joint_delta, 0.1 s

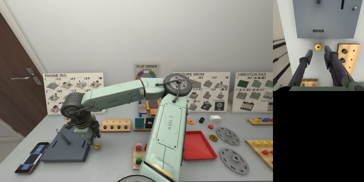R joints 31 109 -80 134 -70 84 14, 482 213 79, 1 0 -100, 100 1 1, 37. Torso joints 612. Base. Head 0 36. Camera 243 0 557, 81 0 -59, 0 -100 0

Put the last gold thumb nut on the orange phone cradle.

R499492484507485489504500 B500500500 E500500
